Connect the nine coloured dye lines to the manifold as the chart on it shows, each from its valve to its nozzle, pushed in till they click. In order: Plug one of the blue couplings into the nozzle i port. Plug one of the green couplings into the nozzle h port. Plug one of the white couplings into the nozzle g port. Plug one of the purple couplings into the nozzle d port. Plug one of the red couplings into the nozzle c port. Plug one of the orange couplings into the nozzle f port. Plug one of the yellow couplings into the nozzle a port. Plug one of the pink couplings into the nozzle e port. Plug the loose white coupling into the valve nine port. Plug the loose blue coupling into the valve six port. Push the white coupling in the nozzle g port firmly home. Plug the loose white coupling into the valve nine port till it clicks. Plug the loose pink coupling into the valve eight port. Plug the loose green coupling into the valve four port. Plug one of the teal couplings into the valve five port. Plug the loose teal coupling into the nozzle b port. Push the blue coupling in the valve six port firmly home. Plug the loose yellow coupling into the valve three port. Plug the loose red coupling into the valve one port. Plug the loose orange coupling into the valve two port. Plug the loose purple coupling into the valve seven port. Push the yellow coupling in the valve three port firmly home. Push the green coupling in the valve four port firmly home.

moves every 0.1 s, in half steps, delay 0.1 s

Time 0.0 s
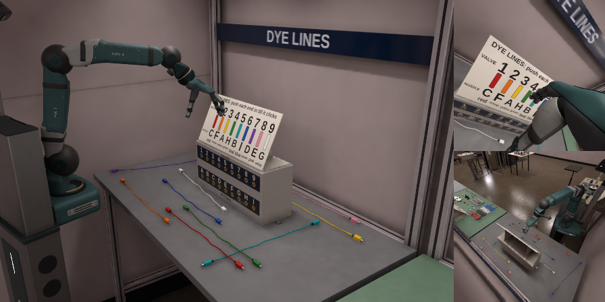C519 R472594619500600499597500523096t515488623i521606624m504606625e358541589

hold
Rm500498500
Ri498500500m500481499
Ri496500500m500456485
Ri495500500m501445462
Rm502459456
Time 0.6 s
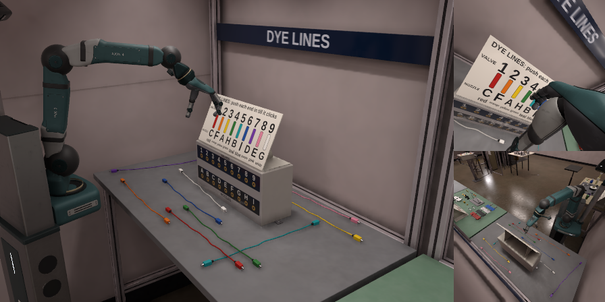C519 R472594619500600499597500523086t515488623i518605624m504573618e358541589

Ri498500500
Rm501496487
Rm501498493
Rm500500495
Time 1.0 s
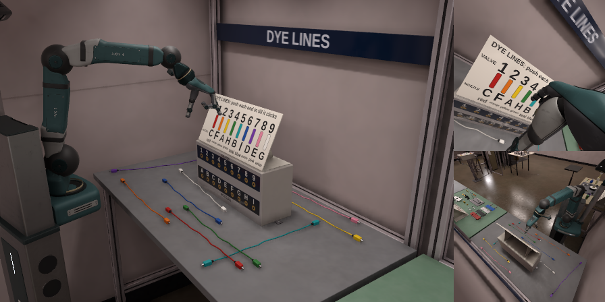C519 R472594619500600499597500523072t515488623i516605624m506544579e358541589

R500498500
R500492500e500492500
R500484500e500482500
R500476500e500474500
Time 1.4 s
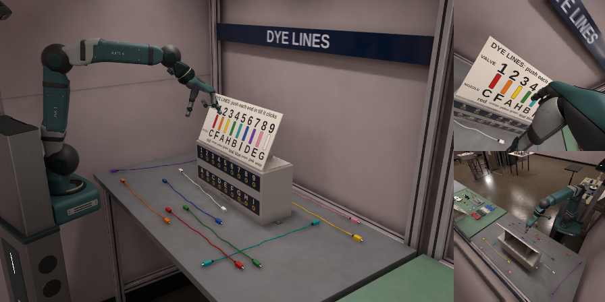C519 R472593619500600499597500523072t515488623i516605624m506544574e358541589

R500470500e500468500
R500462500e500462500
R500454500e500458500
R500448500e500458500
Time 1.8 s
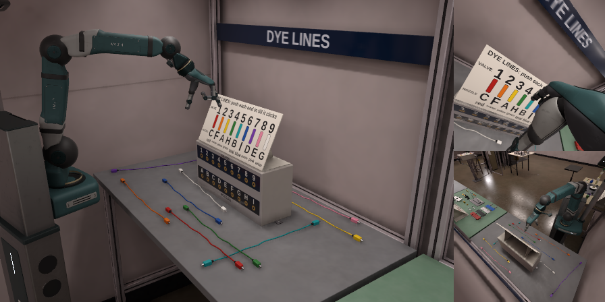C519 R472585619500600499597500523072t515488623i516605624m506544574e358534589

R500452500e500460500
R500456500e500460500
R500458500e500460500
R500458500e500460500
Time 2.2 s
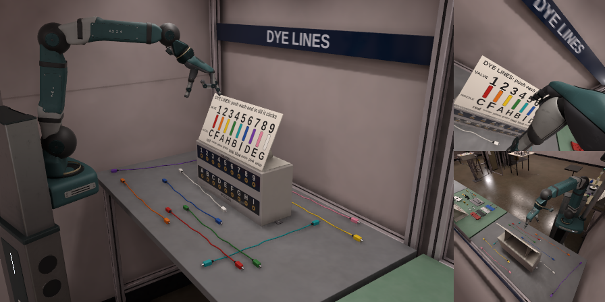C519 R472574619500600499597500523072t515488623i516605624m506544574e358525589

R500462500e500460500
R500462500e500460500
R500462500e500460500
R500460500e500460500
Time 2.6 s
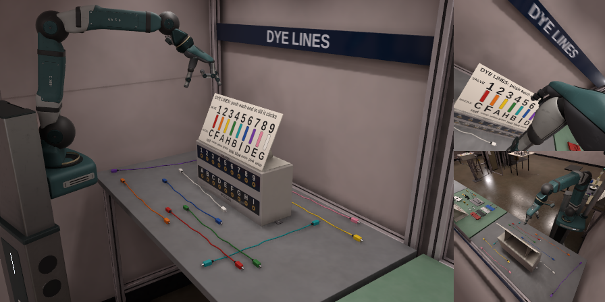C519 R472566619500600499597500523072t515488623i516605624m506544574e358516589

R500460500e500460500
R500462500e500460500
R500460500e500460500
R500458500e500460500
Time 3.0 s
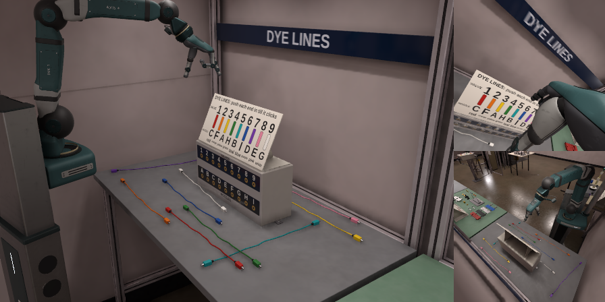C519 R472557619500600499597500523072t515488623i516605624m506544574e358507589

R500460500e500460500
R500462500e500460500
R500460500e500460500
R500460500e500460500
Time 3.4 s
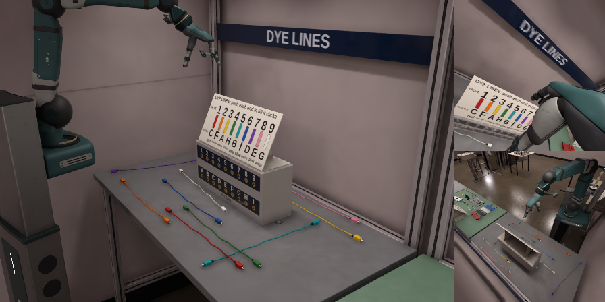C519 R472548619500600499597500523072t515488623i516605624m506544574e358498589

R500460500e500460500
R500460500e500460500
R500462500e500460500
R500462500e500460500
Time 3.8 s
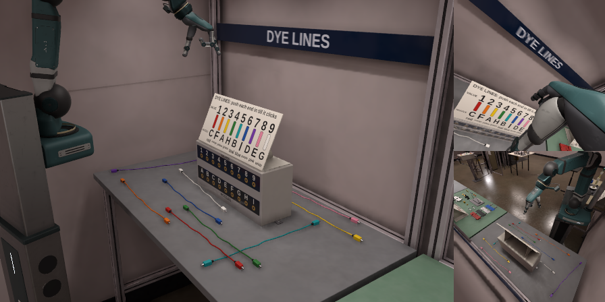C519 R472539619500600499597500523072t515488623i516605624m506544574e358489589

R500458500e500460500
R500460500e500460500
R500462500e500460500
R502460500e500460500
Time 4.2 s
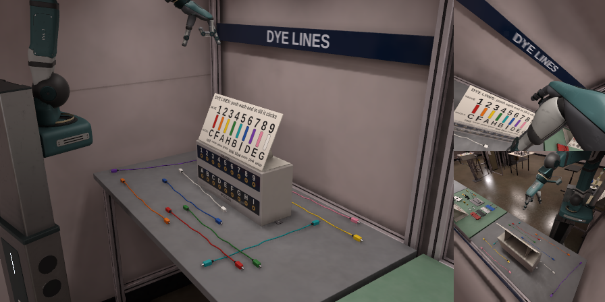C519 R472530619500600499597500523072t515488623i516605624m506544574e358480589

R502460500e500460500
R500460500e500460500
R498462500e500460500
R500468500e500460500
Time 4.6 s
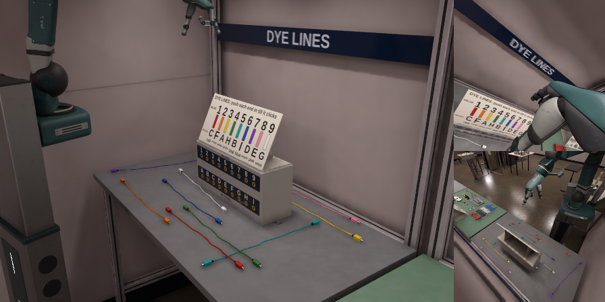C519 R472521619500600499597500523072t515488623i516605624m506544574e359471589

R500476500e500464500
R500484500e500478500
hold
hold
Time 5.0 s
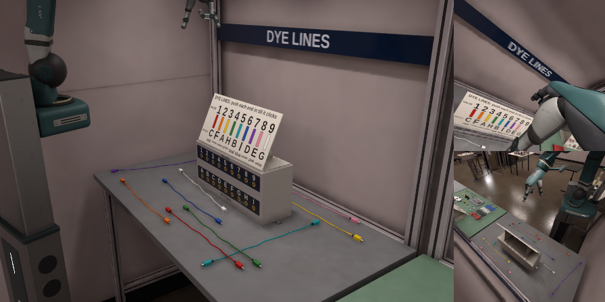C519 R472517619500600499597500523072t515488623i516605624m506544574e358464589

R502520492500502500500t500502501i500498501
R504546484500504500500t500512501i499489501
R506574477i499489501
R507592471497502497500t500512501i500486501
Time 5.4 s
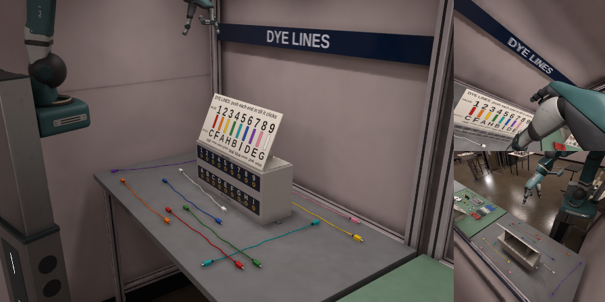C519 R473524617500600499598500522063t515493624i515598625m506544574e359464589

R507606469493498494500t500507499i500488500
R506612466492494492500t500506499i500488500
R506614466488490491500t500509500i500489500
R506614465484486488500t500511500i500488500
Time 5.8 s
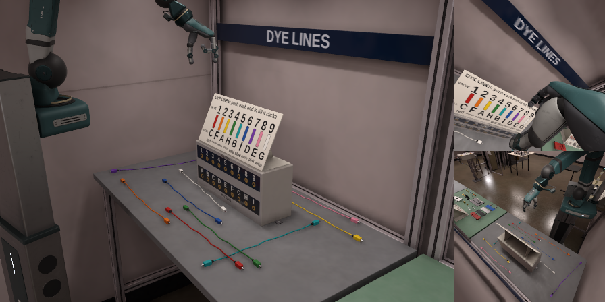C519 R474548610505600494597497524044t515505625i515583625m506544574e362464589

R506616465482484488500t500510500i500488500
R506614466482484488500t500509500i500489500
R506614466482486488500t500509500i500494500
R506616466482486488500t500509500i500496500
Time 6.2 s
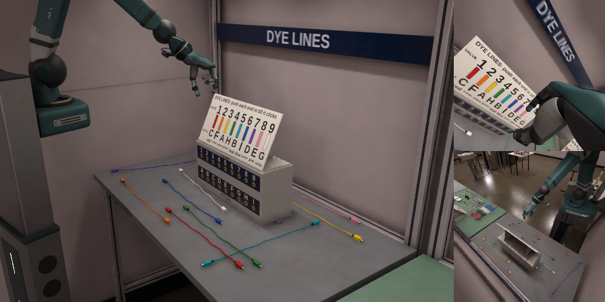C519 R476573602515597482593493536025t515517625i515569626m506544574e373467590

R506616466480486487500t500501499i500496499
R506616466480486487500t501510498i502487497m500500498
R503616468480486489500t500503499i500497499m501500500
R506616466480486489500t501514497i501490497m500500498
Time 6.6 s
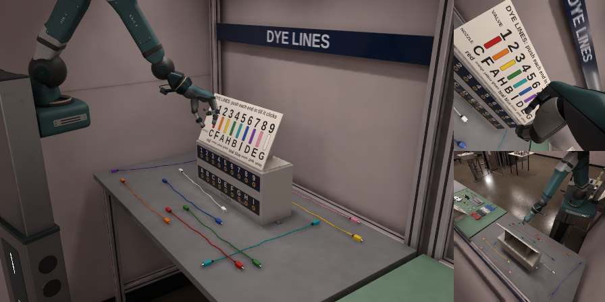C519 R478599595526592471588491547012t516525624i516560624m506544573e392475590

R506616466478486489500t499500501i498507502m500500501
R506618466478488489500t500504500i500499500m499500500
R506618466478488489500t499495502i499508502m500500501
R505618468478488489500m500500501
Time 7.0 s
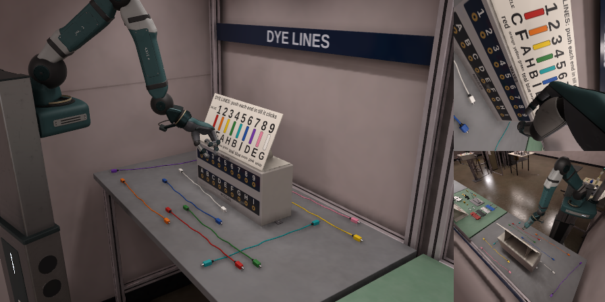C519 R479625587536584459582492557008t515530624i516561625m506544574e414492589

R505618468480490491500
R507616469481494492500t500499500
R507616471487496493500
R506612477491498496500
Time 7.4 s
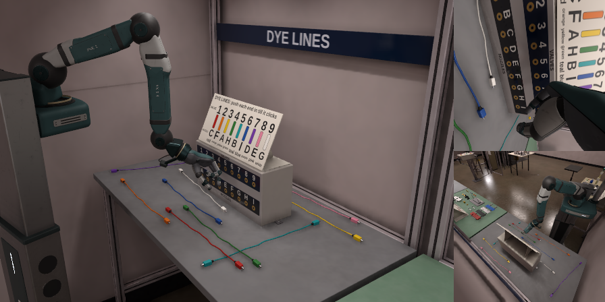C519 R481650580544575450578496563013t515527624i515566625m506544574e430518586

R506596485
R505574495
R502540500
hold
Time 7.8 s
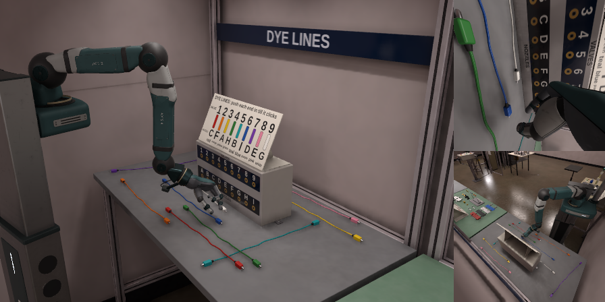C519 R482669577545572448577497563013t515527624i515566625m506544575e435540583

hold
hold
R502500500500500500500
hold
hold
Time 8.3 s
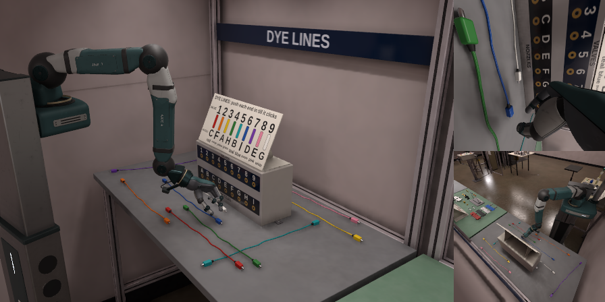C519 R482669577545572448577497563013t515527624i515566625m506544575e435541584

R502518509497496503500
R505536514492490506500
R505538512492492506500
R502534509495494505500t500505500i500495500
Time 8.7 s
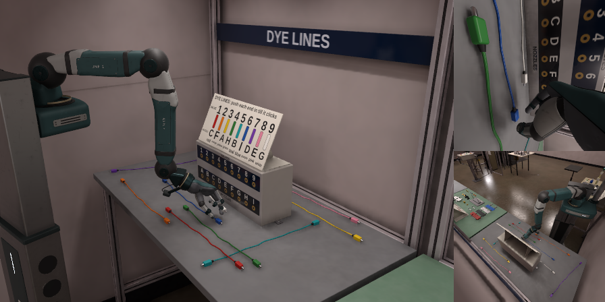C519 R483674578545572447575502566013t515527624i515566625m506544575e435544585

R501526504
R500516502t500505500i500494500
R500508502t500504500i500494500
Rt500504500i501494500
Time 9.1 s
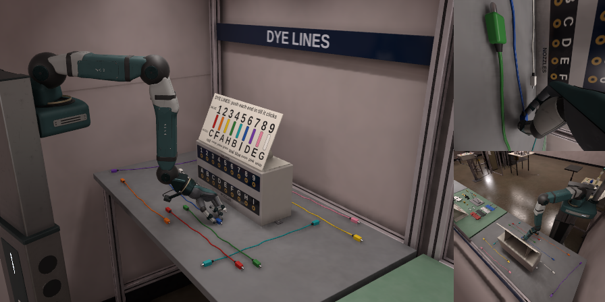C519 R483679579545572447573504568005t515532624i515561626m506544574e435549585

Rt500499500i501494500
Rt501510497i502489496m500500499
Rt502521492i504479490m500500497
Rt504531487i506473485
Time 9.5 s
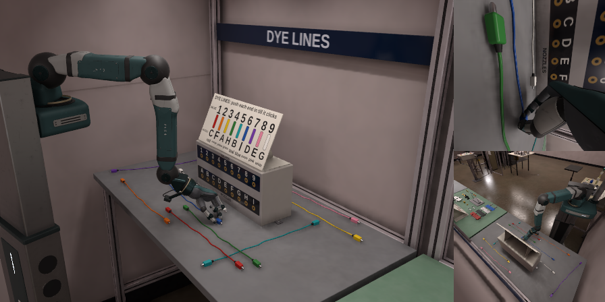C519 R483679579545572447573504568003t515532624i516557626m506544574e435550586

Rt504529487m500500497
Rt503523491i504480491m500500497
R500496500t502515495i502487495m500500497
R500476500t502513496i502489496m500500497
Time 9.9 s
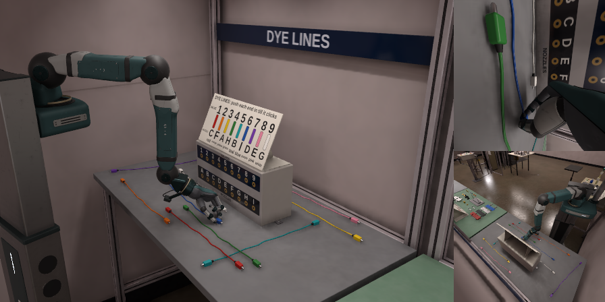C519 R483679579545572447573504568001t515534624i516557625m506544570e435550586

R502448499i502488496m500500497
R504418493m500500497
R510398484498502501500t502515495i502486495m500500497
R514388477496502501500t503518494i503483493m500500497
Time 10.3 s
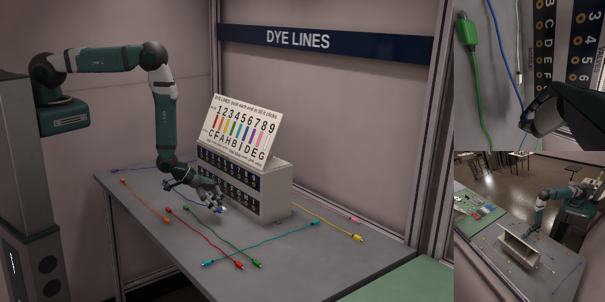C519 R484666578545572447574504568002t515534624i516557625m506544567e435539585

R517384473494500501500t503521493i503480492m500500497
R519382472492500500500t503523491i504477490
R519382472490498500500t504526489i505475488m500501498
R518384469488496499500t505528487i506473486
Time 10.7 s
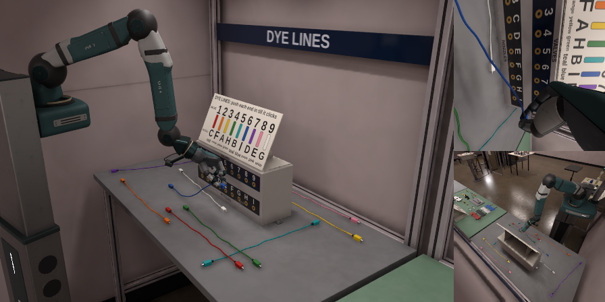C519 R488640573545569443573508567001t515534624i516557625m506544563e428515583

R518384467486496499500
R520386468484494496500
R520388466481492495500t504525490i505476489
R526392459479492495500t503522491i504478490
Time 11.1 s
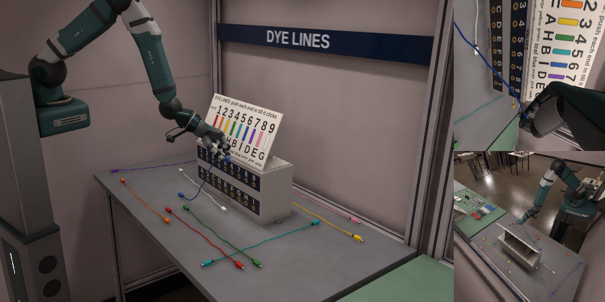C519 R492614567549561438571514569002t515535624i516557625m506545562e416495581

R530396452479494495500t503515495i503485494
R535402440477496493500t503513496i502488495
R540408433477498493500
R546418427477498493500t502514496i501486495
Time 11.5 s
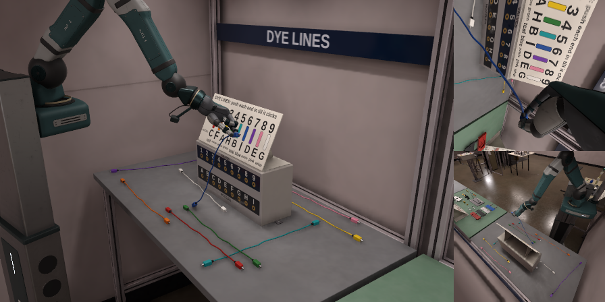C519 R499591555554547431569522569002t515534624i516557625m506545562e405484579

R550430419475500492500t502515495i502486495
R554442410475500494500t503518494i503483494
R557454405474502496500t503520493i504480492
R560466401476502496500t503523491i504477490
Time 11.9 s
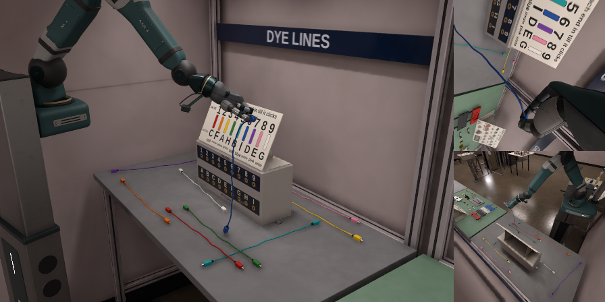C519 R511576537556531424570532564002t516534624i516557625m506545562e403483574

R563478400476502498500t504526489i503475487
R563488398475502500500t505528488i500472485
R563492398475502502500
R563496398476500505500t507528488i505473487
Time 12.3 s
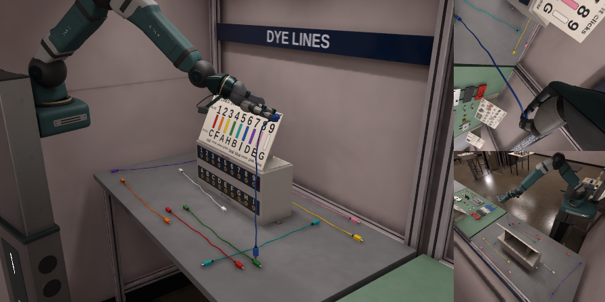C519 R525571514555516418570543556001t514535624i516557625m506545562e410491566

R563498398478500507500
R560500403480500508500
R558500413481500510500
R549502423485500511500
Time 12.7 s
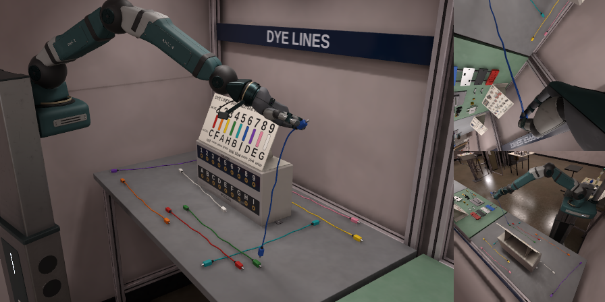C519 R538569492554506416568556548002t516534624i516557625m506545562e418507557

R539508439488498509500
R521532474487496511500
R500558510489490514500
R479570544486486517500t503525489i505476488
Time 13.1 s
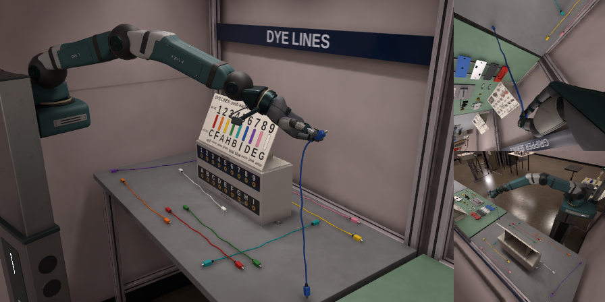C519 R545574482556503417561566544002t517535624i516557625m506545562e424524551

R461574569485484519500t501518493i503483493
R454574580487482522500t501514495i503486495
R453576579486480523500t501517494i503483493
R454578580486480523500t502520493i504480492
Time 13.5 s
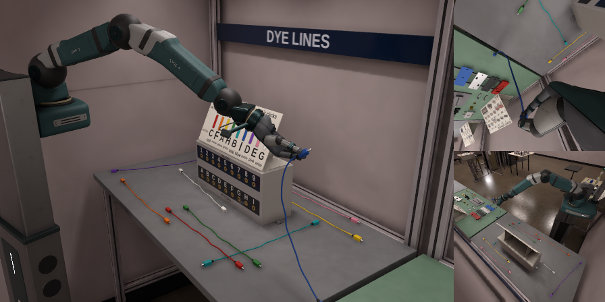C519 R537590497566503425544579543002t517534624i516558626m506545562e423518555

R454578580488478524500t502523491i504477490
R454576582488478524500t502525489i502474487
R453576579488476524500t505527488i499471485
R454574580486476523500t507524490i504475488
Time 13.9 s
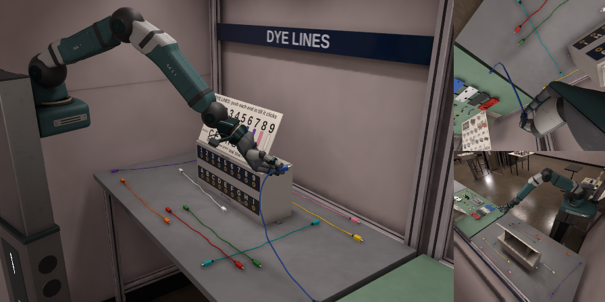C519 R527607516577509437522589540001t514535624i516557625m506545562e423514560

R454576580487474522500t506517494i503482493
R454576580487474520500t505513496i502486495
R454576580488474518500t503512496i502487495
R454576580488474516500t501512496
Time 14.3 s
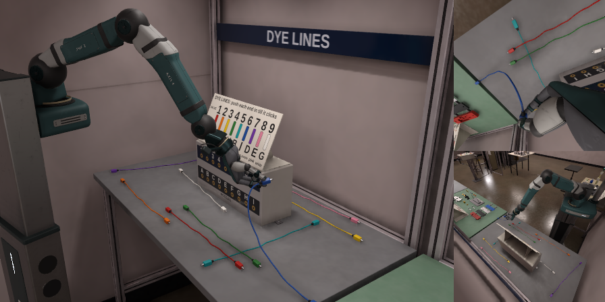C519 R517624534586516452500595532002t518534624i516558626m506545562e425515565

R454576580489474514500
R454576580491476510500
R454578582492478508500
R456576582492478506500
